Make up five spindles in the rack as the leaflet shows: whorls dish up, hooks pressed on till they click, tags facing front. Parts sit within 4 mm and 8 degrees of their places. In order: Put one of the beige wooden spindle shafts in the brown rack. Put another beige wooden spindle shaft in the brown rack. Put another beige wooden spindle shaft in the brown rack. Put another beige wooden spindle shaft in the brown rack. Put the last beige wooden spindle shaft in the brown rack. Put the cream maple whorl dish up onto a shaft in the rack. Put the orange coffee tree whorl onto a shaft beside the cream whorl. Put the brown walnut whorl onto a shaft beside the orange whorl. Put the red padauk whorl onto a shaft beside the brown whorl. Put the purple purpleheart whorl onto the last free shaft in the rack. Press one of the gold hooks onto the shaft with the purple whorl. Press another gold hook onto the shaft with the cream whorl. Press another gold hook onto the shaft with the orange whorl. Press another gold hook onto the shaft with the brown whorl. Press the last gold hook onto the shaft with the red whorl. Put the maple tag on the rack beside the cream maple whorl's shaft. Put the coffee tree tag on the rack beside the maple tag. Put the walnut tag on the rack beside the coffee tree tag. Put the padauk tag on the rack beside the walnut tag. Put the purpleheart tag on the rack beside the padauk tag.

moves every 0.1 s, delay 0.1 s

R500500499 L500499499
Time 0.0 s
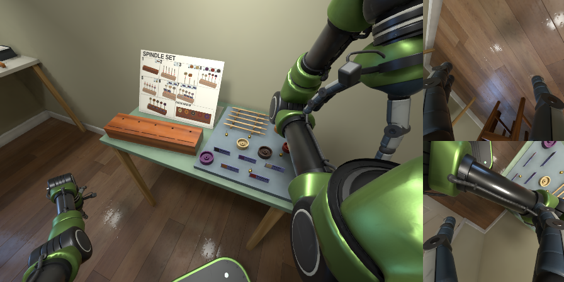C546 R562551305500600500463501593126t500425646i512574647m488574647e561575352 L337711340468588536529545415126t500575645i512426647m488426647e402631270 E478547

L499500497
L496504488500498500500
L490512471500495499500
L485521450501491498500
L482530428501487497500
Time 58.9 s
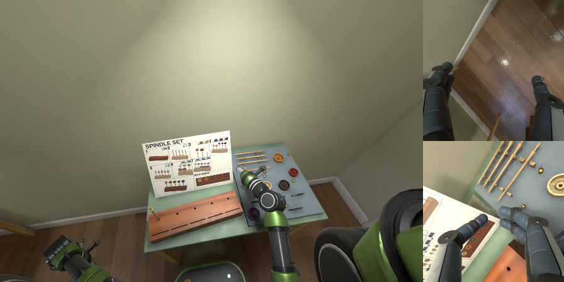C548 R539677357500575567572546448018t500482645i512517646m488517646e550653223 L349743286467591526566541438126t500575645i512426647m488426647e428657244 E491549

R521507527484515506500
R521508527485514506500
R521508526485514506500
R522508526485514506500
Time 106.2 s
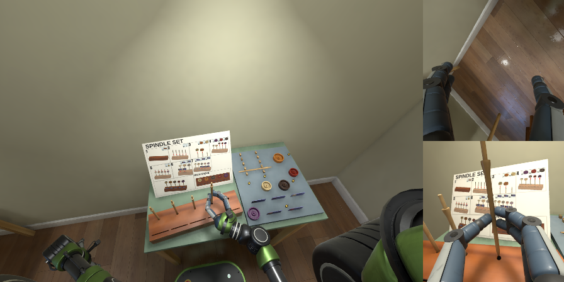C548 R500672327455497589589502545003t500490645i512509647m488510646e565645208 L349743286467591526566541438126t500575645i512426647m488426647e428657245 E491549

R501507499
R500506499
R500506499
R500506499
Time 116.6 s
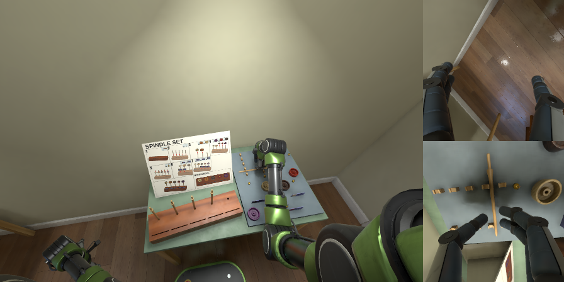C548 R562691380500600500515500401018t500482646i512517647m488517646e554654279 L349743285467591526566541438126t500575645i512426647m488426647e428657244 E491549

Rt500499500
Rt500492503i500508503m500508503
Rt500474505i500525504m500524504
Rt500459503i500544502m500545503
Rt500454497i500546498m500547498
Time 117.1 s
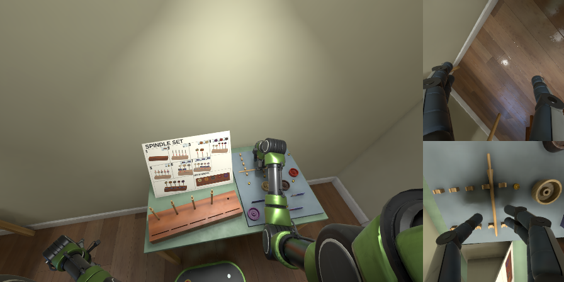C548 R562691380500600500515500401049t500466650i512532651m488532650e554654279 L349743285467591526566541438126t500575645i512426647m488426647e428657244 E491549

Rt500468495i500533495
Rt500482495m500517495
Rt500493498
Ri500503499m500503499
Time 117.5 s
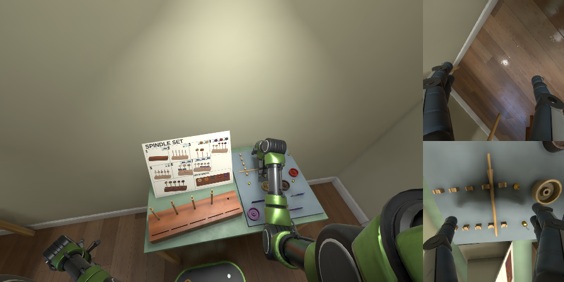C548 R562691380500600500515500401126t500427646i512572647m488572647e554654279 L349743285467591526566541438126t500575645i512426647m488426647e428657244 E491549

Rt500504500i500497500m500496500
R500501499t500512500i500488500m500488500
R500502499m500488500
R500504499t500510499i500490499m500489499
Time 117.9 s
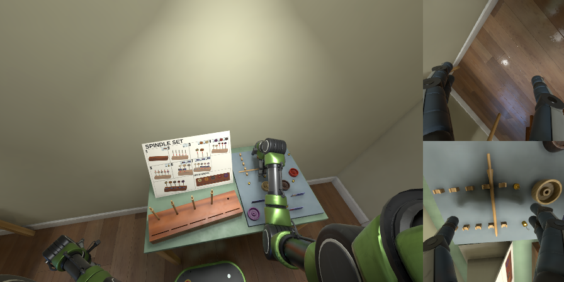C548 R562691380500600500515500401115t500433646i512565647m488565647e554654279 L349743285467591526566541438126t500575645i512426647m488426647e428657244 E491549

R501505499t500511500i500490500m500489500
R501506499t500511500i500489500m500488500
R501507499t500512500i500488500m500488500
R501508499t500511499i500489499m500488497
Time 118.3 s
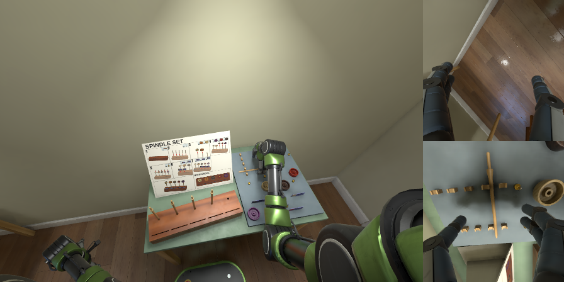C548 R562693380500600500515500401088t500446646i512552647m488551647e554654279 L349743285467591526566541438126t500575645i512426647m488426647e428657244 E491549

R501508499t500511494i500489493m500488491
R501509499t500512488i500488488m500487485
R501510499t500513485i500488485m500489487
R501510498t500512489i500489490m500489492
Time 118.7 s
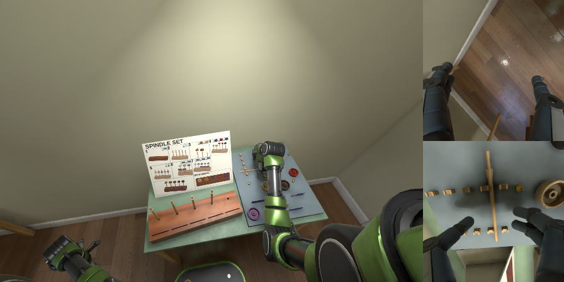C548 R562696380500600500515500401056t500462638i512536638m488534635e554655278 L349743285467591526566541438126t500575645i512426647m488426647e428657244 E491549

R500508499t500511494i500489495m500490497
R500507499t500510499i500490499m500488500
R500507499t500507500i500495500m500496500
R500506499t500503499i500498499m500498499
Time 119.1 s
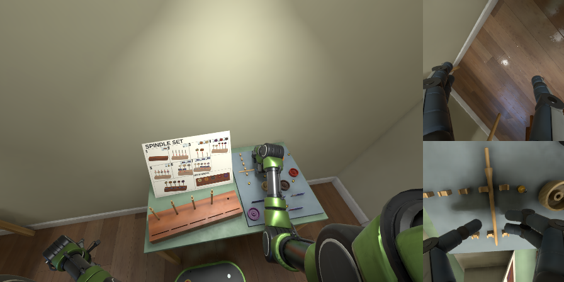C548 R562699380500600500515500401030t500475630i512524631m488522631e554655277 L349743285467591526566541438126t500575645i512426647m488426647e428657244 E491549

R500505500t500503500i500497500m500497500
R500503500t500505500i500495500m500496500
R500502499
Rt500501500i500499500m500499500
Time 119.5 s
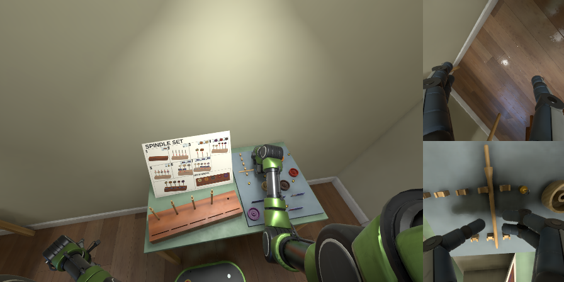C548 R562701380500600500515500401022t500480629i512520631m488519630e554655277 L349743285467591526566541438126t500575645i512426647m488426647e428657244 E491549

Rt500504498i500497499m500497499
Rt500501500i500499500m500499500
Rt500503499i500497499m500498499
Rt500499501i500499501m500500501
hold
R501500499
R501501500
R500504500
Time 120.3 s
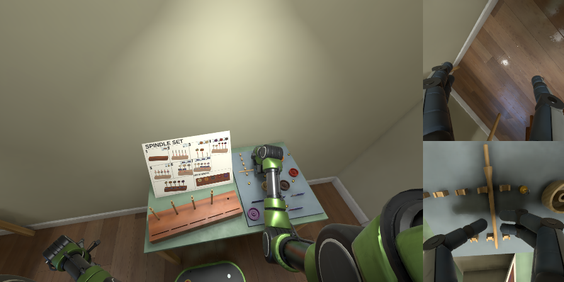C548 R562701380500600500515500401017t500482629i512517631m488517631e554655277 L349743285467591526566541438126t500575645i512426647m488426647e428657244 E491549

R500505500
R499507499
R499507499
R499508498
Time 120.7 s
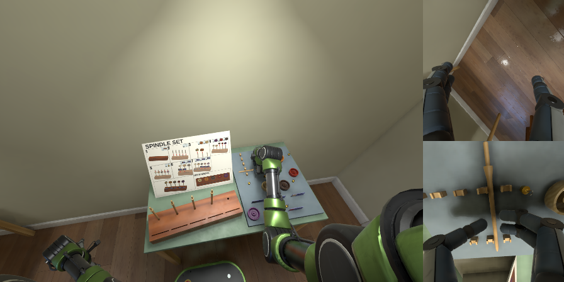C548 R562703380500600500515500401017t500482629i512517631m488517631e554655277 L349743285467591526566541438126t500575645i512426647m488426647e428657244 E491549

R499509499
R499509499
R499508499
R500505499
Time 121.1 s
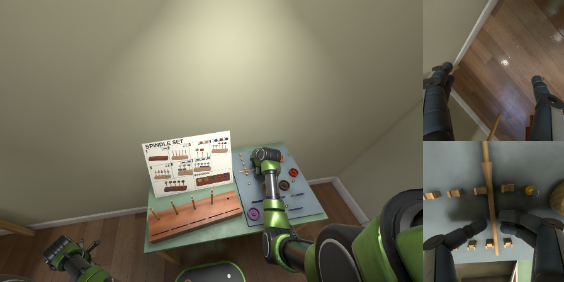C548 R561706380500600500515500401017t500482629i512517631m488517631e554655277 L349743285467591526566541438126t500575645i512426647m488426647e428657244 E491549

R500503498
hold
hold
hold
hold
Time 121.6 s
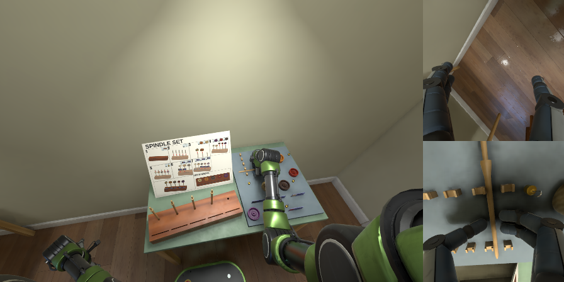C548 R561708380500600500515500401017t500482629i512517631m488517631e553655276 L349743285467591526566541438126t500575645i512426647m488426647e428657244 E491549

hold
R500501499
hold
R500502499
hold
R501501500
R501502499
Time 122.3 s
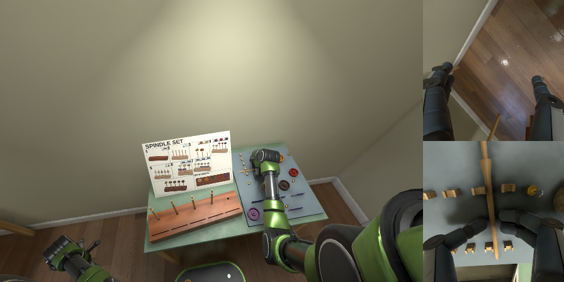C548 R561708380500600500515501401017t500483629i512517631m488517631e553655276 L349743285467591526566541438126t500575645i512426647m488426647e428657244 E491549

R501501499
hold
Rt500499501
hold
hold
Rt500498501
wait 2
Rt500504501i500494500m500495500
hold
Rt500505500i500494499m500494499
Rt500505500i500494499m500494499
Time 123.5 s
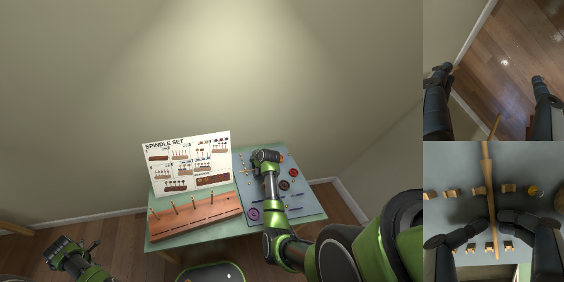C548 R561708380500600501515501401011t500485629i512513631m488514631e554655277 L349743286467591526566541438126t500575645i512426647m488426647e429657244 E491549

Rt500505500i500494500m500495500
Rt500504500i500499500m500495500
Rt500500499i500499499m500500499
Rt500502498i500498498m500498498
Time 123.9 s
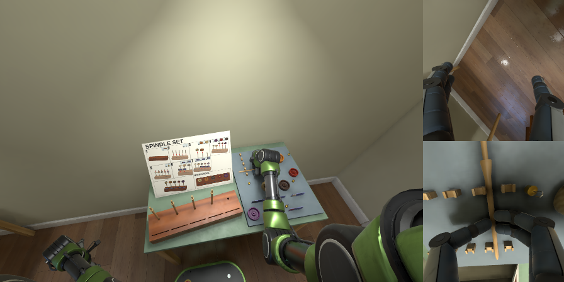C548 R561708380500600501515501401003t500489630i512509632m488509631e554655277 L349743285467591526566542438126t500575645i512426647m488426647e428657244 E491549

Ri500497498
Rt500503499
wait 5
R500501499
hold
hold
hold
hold
R500500499
hold
hold
hold
R501499499
R501498499
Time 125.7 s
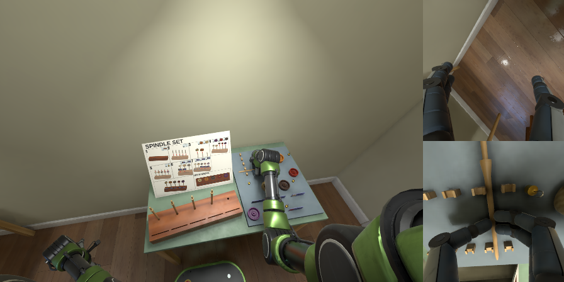C548 R561708380500600500515500401002t500489629i512509630m488509630e553655276 L349743285467591526566541438126t500575645i512426647m488426647e428657244 E491549

R501496499
R500494500
R500494500
Rm500498499
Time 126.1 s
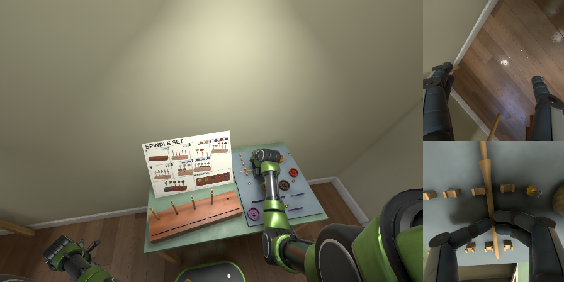C548 R561707380500600500515500401001t500490628i512508630m488508630e554655276 L349743285467591526566541438126t500575645i512426647m488426647e428657244 E491549

Ri500497499
hold
Rt500501500
hold
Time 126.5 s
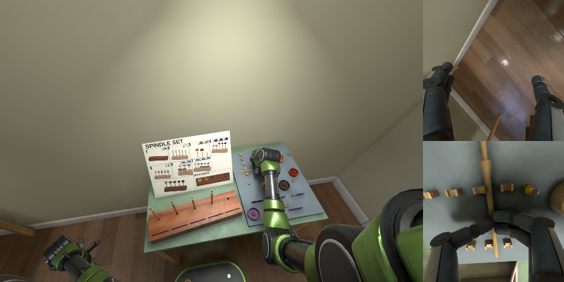C548 R561707380500600500515500401000t500492628i512508630m488508630e553655277 L349743286467591526566541438126t500575645i512426647m488426647e428657244 E491549

Rt500499500i500499499m500501500
Rt500496501i500503500m500504501
Rt500494501i500505500m500506501
Rt500495501i500505500
Rt500497501
hold
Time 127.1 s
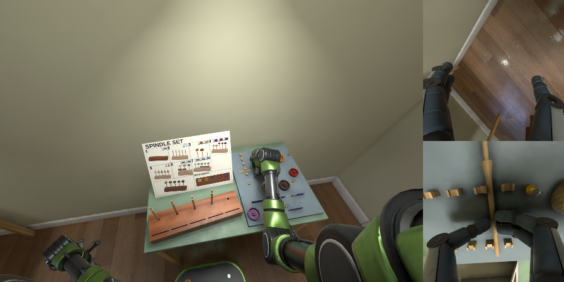C548 R561707380500600500515500401008t500487629i512512630m488512630e553655277 L349743285467591526566541438126t500575645i512426647m488426647e428657244 E491549

hold
hold
R501501499502500500500
R502502499504500500500
R503503499
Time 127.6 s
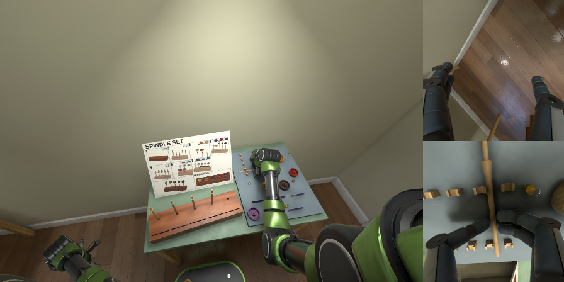C548 R561707380500600501515501401010t500486629i512513630m488513630e553655276 L349743285467591526566541438126t500575645i512426647m488426647e428657244 E491549

R503503500
R502502499
R501501498
R501499497
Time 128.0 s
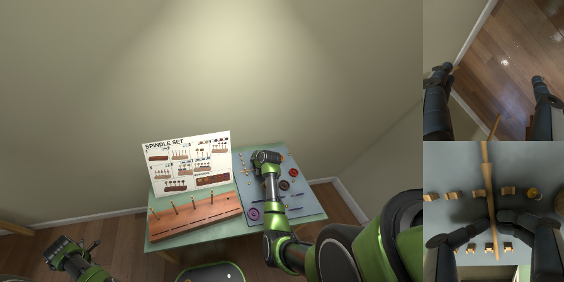C548 R562708380500600504515504401010t500486629i512513630m488513630e553655275 L349743285467591526566541438126t500575645i512426647m488426647e428657244 E491549

R501499496
hold
hold
hold
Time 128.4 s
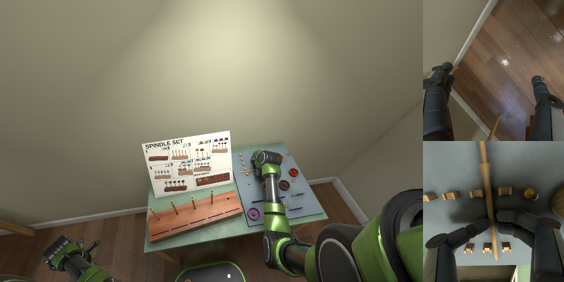C548 R562708379500600504515504401010t500486629i512513630m488513630e553656274 L349743285467591526566541438126t500575645i512426647m488426647e428657244 E491549

R500500499
hold
hold
hold
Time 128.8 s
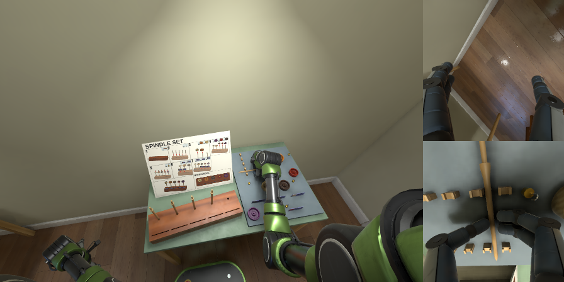C548 R562708379500600504515504401010t500486629i512513630m488513630e553656274 L349743285467591526566541438126t500575645i512426647m488426647e428657244 E491549

hold
hold
R501501499
hold
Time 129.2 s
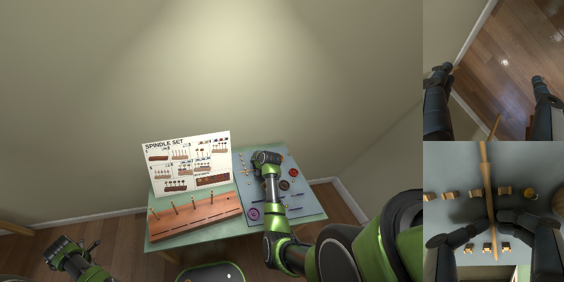C548 R562708379500600504515504401010t500486629i512513630m488513630e553656274 L349743285467591526566541438126t500575645i512426647m488426647e428657244 E491549

R500502499
R500502499
hold
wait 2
Rt500499501
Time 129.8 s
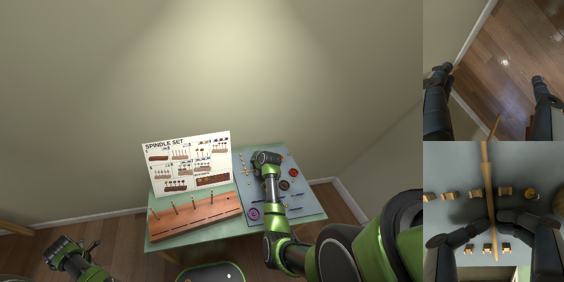C548 R562708379500600504515504401010t500486629i512513630m488513630e553656274 L349743286467591526566541438126t500575645i512426647m488426647e428657244 E491549

hold
hold
Rt500498501
hold
hold
Rt500498502
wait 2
Rt500504501i500496500m500495500
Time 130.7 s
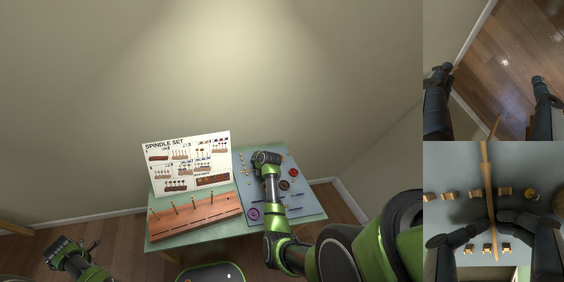C548 R562708379500600504515504401010t500486629i512513630m488513630e553656274 L349743286467591526566541438126t500575645i512426647m488426647e428657244 E491549

R500501499
Rt500505500i500496500
Rt500501500i500495500
R501501498t500501499i500500499m500499499
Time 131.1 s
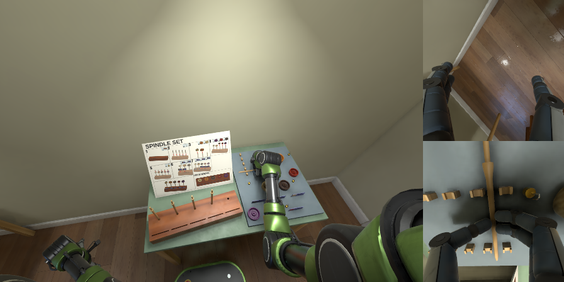C548 R562708380500600504515504401003t500489630i512510631m488510631e553656274 L349743286467591526566541438126t500575645i512426647m488426647e429657244 E491549

Rt500503498i500498499m500497499
hold
Ri500498499
Rm500498499
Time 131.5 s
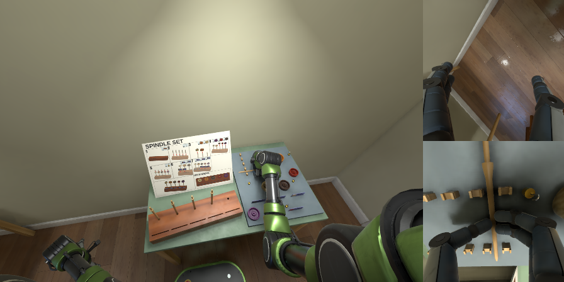C548 R562708379500600504515504401002t500490629i512510630m488509631e553656274 L349743286467591526566541438126t500575645i512426647m488426647e428657244 E491549

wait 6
R500501499
hold
hold
R501500499
R500499499
R500498499
R500496499
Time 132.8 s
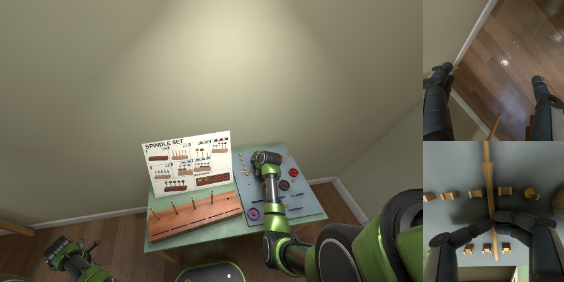C548 R562708379500600504515504401002t500490629i512510630m488509630e553656274 L349743286467591526566541438126t500575645i512426647m488426647e428657244 E491549

R501495499
R501495499
hold
hold
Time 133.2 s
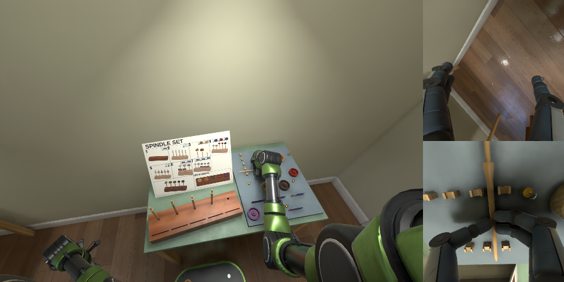C548 R562707379500600504515504401002t500490629i512510630m488509630e553656274 L349743285467591526566541438126t500575645i512426647m488426647e428657244 E491549

hold
R501498499
R501496499
R501494500500499500500
R500492500500498500500
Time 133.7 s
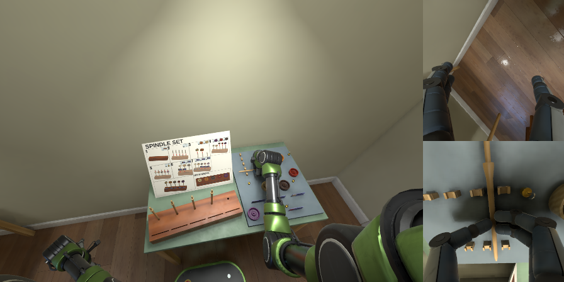C548 R562707379500600504515504401002t500490629i512510630m488509630e553656274 L349743285467591526566541438126t500575645i512426647m488426647e428657244 E491549

R500491500
R500491500500498501500
R500493501
R500495503
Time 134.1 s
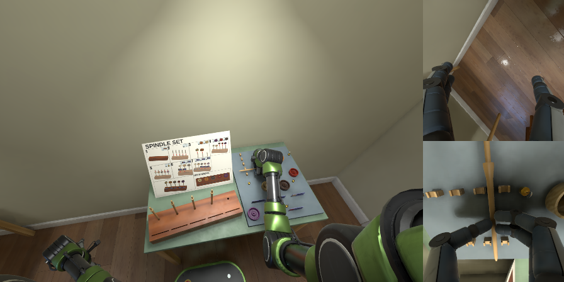C548 R562704379500600504517504402002t500490629i512510630m488509630e553656274 L349743285467591526566541438126t500575645i512426647m488426647e428657244 E491549

R500497505
R499499507
R499500507
R499501506t500502500i500498498m500497498
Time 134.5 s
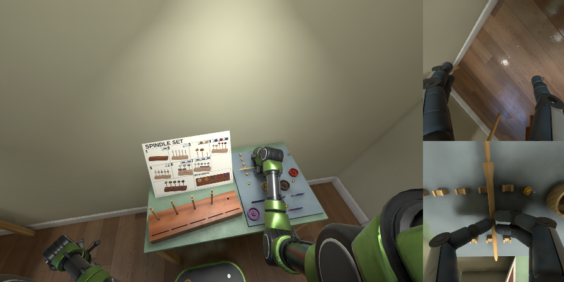C548 R562703381499600504518504402002t500490629i512510630m488509630e554655276 L349743285467591526566541438126t500575645i512426647m488426647e428657244 E491549

R500502503
R500504501
R501504500t500502498i500499500m500499500
R501504500t500502501i500499502m500499502
